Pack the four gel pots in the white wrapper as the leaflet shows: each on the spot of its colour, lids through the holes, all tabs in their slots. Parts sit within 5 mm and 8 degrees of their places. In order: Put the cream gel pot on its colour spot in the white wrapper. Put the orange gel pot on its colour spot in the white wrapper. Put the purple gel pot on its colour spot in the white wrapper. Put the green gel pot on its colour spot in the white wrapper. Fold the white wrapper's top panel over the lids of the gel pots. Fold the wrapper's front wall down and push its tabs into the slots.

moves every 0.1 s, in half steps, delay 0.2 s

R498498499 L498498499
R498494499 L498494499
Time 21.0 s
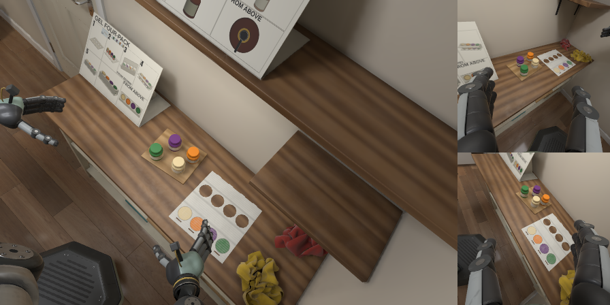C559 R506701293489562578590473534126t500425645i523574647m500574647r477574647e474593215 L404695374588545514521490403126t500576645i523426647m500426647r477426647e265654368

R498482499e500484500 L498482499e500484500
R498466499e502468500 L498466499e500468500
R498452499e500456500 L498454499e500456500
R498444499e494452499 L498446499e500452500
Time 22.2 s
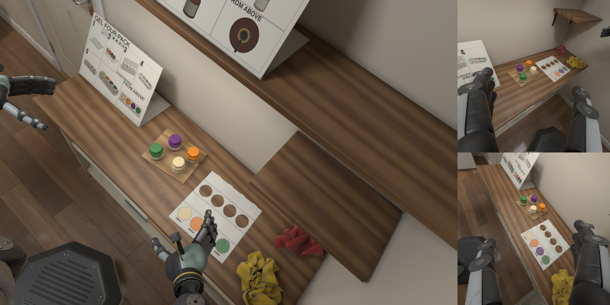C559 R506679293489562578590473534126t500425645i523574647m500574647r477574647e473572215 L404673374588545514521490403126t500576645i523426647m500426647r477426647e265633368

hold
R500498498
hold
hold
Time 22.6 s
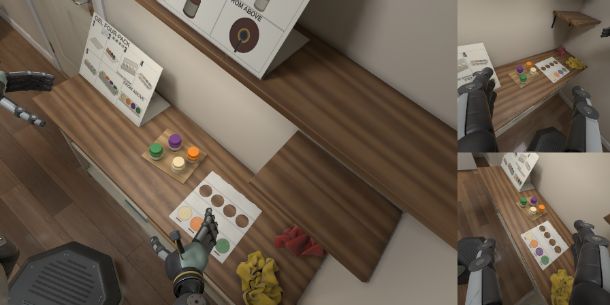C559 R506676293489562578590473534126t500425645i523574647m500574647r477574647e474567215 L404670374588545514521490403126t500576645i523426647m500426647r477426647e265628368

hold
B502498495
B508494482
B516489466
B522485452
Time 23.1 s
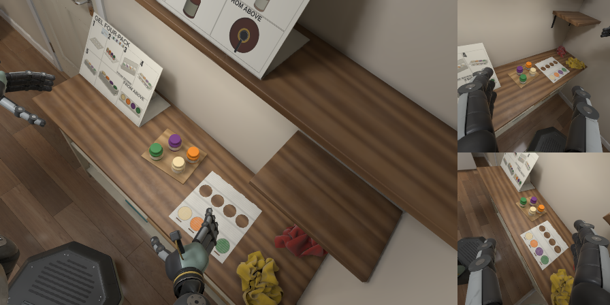C559 R506676292490562578590473533126t500425645i523574647m500574647r477574647e474567214 L405670374588545514520490403126t500576645i523426647m500426647r477426647e266628369

B527481441
B530478434
B531476430
B530476431
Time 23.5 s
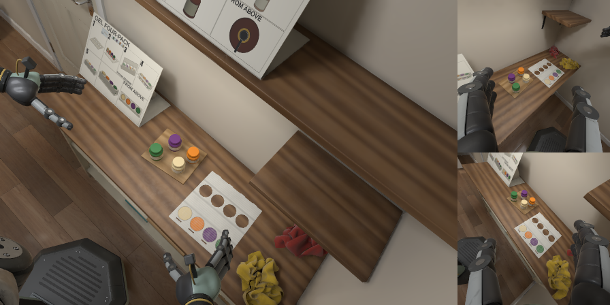C559 R518676279500562579594473521126t500425645i523574647m500574647r477574647e476567207 L428670374589545502507490401126t500576645i523426647m500426647r477426647e290628388

B528478436
B524482445
B518487458
B512492473
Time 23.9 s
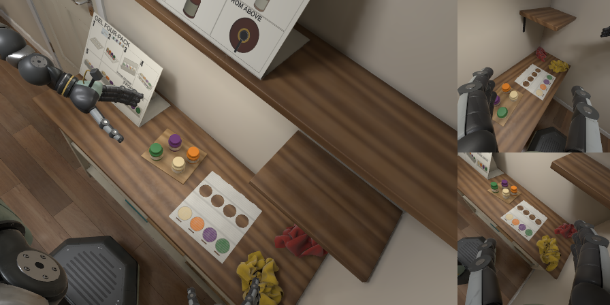C559 R533676257516562577596473501126t500425645i523574647m500574647r477574647e476567194 L464670368588545483487490401126t500576645i523426647m500426647r477426647e331628409

B505497489
hold
hold
hold
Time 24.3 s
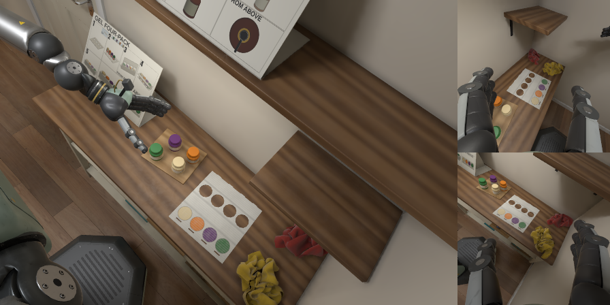C559 R538676246523562575596473493126t500425645i523574647m500574647r477574647e475567189 L479670362586545476478490403126t500576645i523426647m500426647r477426647e349628416

hold
hold
hold
hold
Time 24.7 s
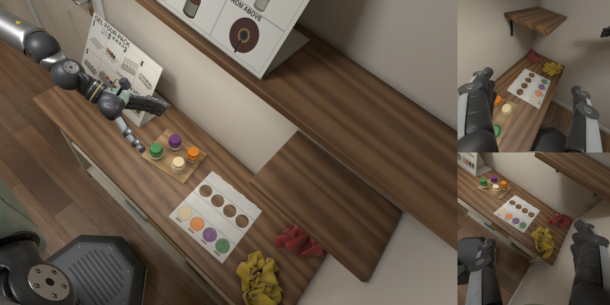C559 R537676246523562575596473493126t500425645i523574647m500574647r477574647e475567188 L478670363586545476478490403126t500576645i523426647m500426647r477426647e349628416

hold
hold
R492514516t500501500i500499500m500499500r500499500 L484500520496492499500
R488534536500498502500t500505500i500495500m500495500r500495500 L471502542492484500500
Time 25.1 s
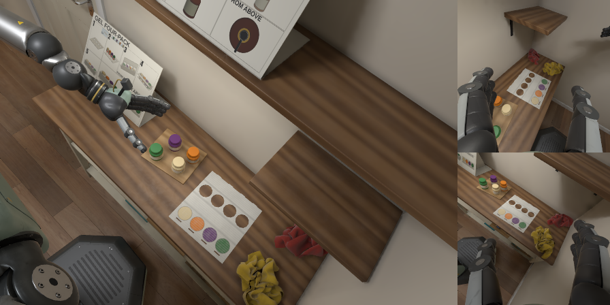C559 R537676246523562575596473493126t500425645i523574647m500574647r477574647e475567189 L478670363586545476478490403126t500576645i523426647m500426647r477426647e349628416

R481552556501498504500t500508500i500492500m500492500r500492500 L461502561488476501500
R477564567501498504500t500510500i500490500m500490500r500490500 L455502570486472501500
R474570572501498504500t500510500i500490500m500490500r500490500 L451502571485470499500
R473570574501498504500t500508500i500490500m500490500r500490500 L451502571485470499500
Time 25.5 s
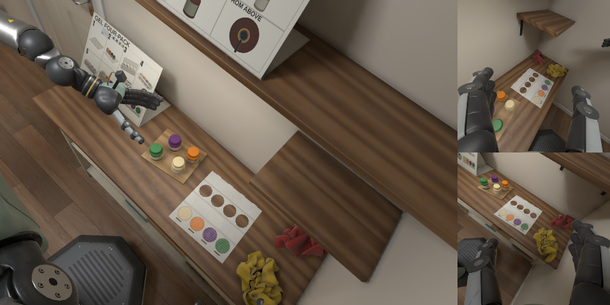C559 R535683253521562576596474494121t500429645i523568647m500568647r477568647e481572187 L473670371588544483489484402126t500576645i523426647m500426647r477426647e340629413

R473570574501498504500t500507499i500489499m500489499r500489499 L452502573485470499500
R473572576499496504500t500506499i500489499m500489499r500489499 L452504575486470501500
R475572576t500506500i500489500m500489500r500489500 L452504575486470501500
R475568576501498504500t500507499i500490500m500490500r500490500 L454502573485470499500
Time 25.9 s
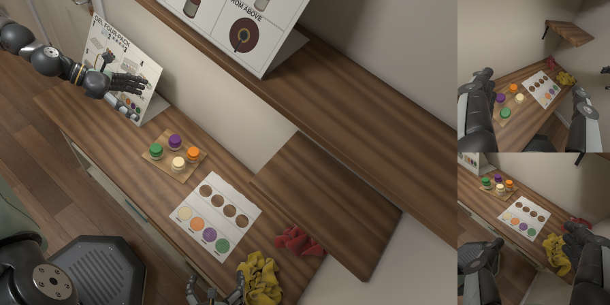C559 R530699269518561577597478495098t500440646i523556647m500556647r477556647e496587185 L463671387590543498511473404126t500576645i523426647m500426647r477426647e324629406

R472564579501498504500t500508499i500494500m500494500r500494500 L454502573485470499500
R471558585501498504500t500509500i500495500m500495500r500495500 L453502571486472501500
R471550587501498504500t500510500i500496500m500496500r500496500 L462502556490478500500
R469544592501496506500t500502500i500499500m500499500r500499500 L473500541492484500500
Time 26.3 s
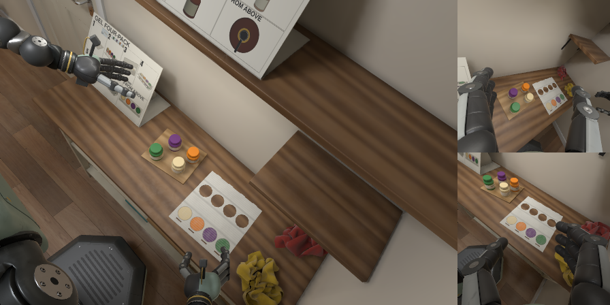C559 R524714286514562577598481497079t500447645i523544646m500544646r477544646e510609186 L453672404589544514532463413126t500576645i523426647m500426647r477426647e313628399

R467534596499496506500t500507500i500494500m500494500r500494500 L485500522496490501500
R468524600499496506500t500499500i500499500m500499500r500499500
R466518601501498504500t500503500i500499500m500499500r500499500
R466512601501498504500t500503500i500499500m500499500r500499500
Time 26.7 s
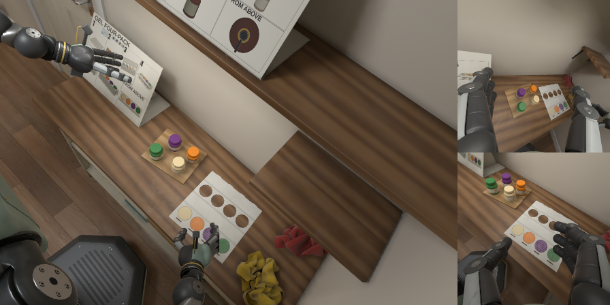C559 R518724307510562578599485500069t500454645i523540646m500540646r477540646e518632192 L447672414586545522543457420126t500576645i523426647m500426647r477426647e309627396

R465508601501496506500t500516498i500493499m500493499r500493499
R466504601501496506500t500501500i500501500m500501500r500501500
R468506598501496506500t500502500i500501500m500501500r500501500
R467506603501496506500t500496501i500504501m500504501r500504501
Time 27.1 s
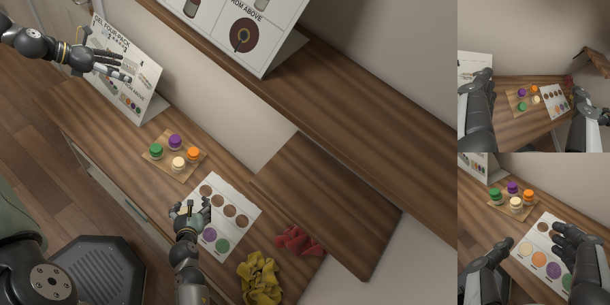C559 R511728329505561579599489502061t500459645i523537646m500537646r477537646e522653204 L447673414586546522543458420126t500576645i523426647m500426647r477426647e309627396

R465508603499496506500t500498500e508562595
R466508601501496506500i500501500m500501500r500501500e503554598
R469514594501498506500e495548592
R470524589501498506500
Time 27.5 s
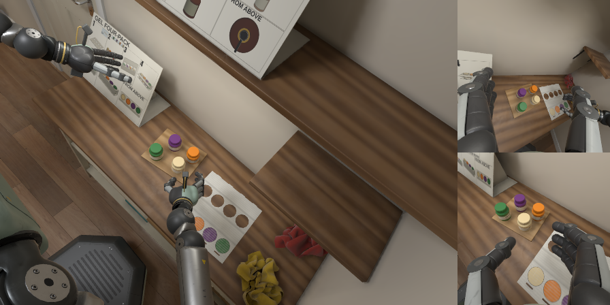C559 R504730352500561579600494505062t500460645i523539647m500539647r477539647e524668222 L447673414586546522543458420126t500576645i523426647m500426647r477426647e309628396

R479538577501496504500
R486550561501496504500
R491546541501498504500
R495536524
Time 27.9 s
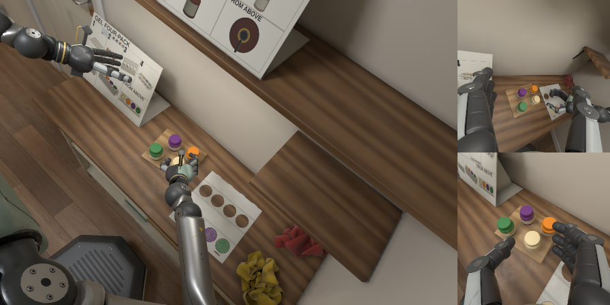C559 R498734370496560580600497507063t500459645i523539647m500539647r477539647e521678241 L447673414586545522543458420126t500576645i523426647m500426647r477426647e309627395

R500518508
R500504500
hold
hold
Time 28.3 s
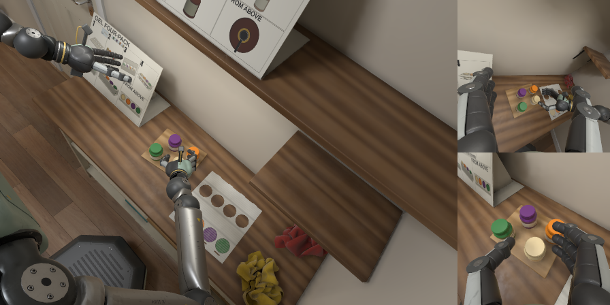C559 R497744379494560580600500508063t500459645i523539647m500539647r477539647e518683248 L447673414586546522543458420126t500576645i523426647m500426647r477426647e309627395

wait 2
R499498496
L501496494
R501498496
R501498496
hold
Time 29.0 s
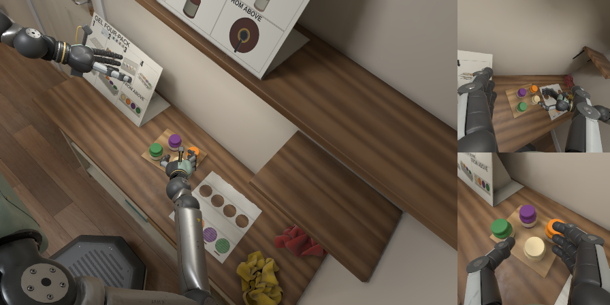C559 R497744379494560580600499508063t500459645i523539647m500539647r477539647e518683248 L447673414586545522543458420126t500576645i523426647m500426647r477426647e309627395

hold
R497516505
R492534510e491512521
R492542508
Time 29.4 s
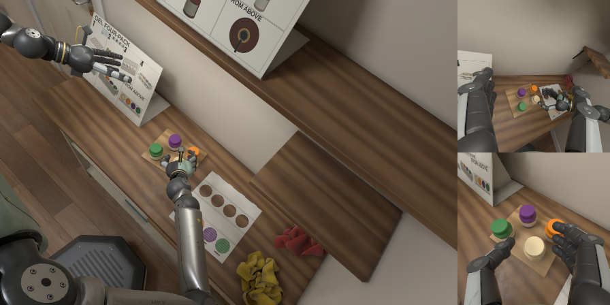C559 R497744379494560580600499508063t500459645i523539647m500539647r477539647e518683248 L447672414586545522543458420126t500576645i523426647m500426647r477426647e309627395

R497544503
R498538499
R500526498
R501514498
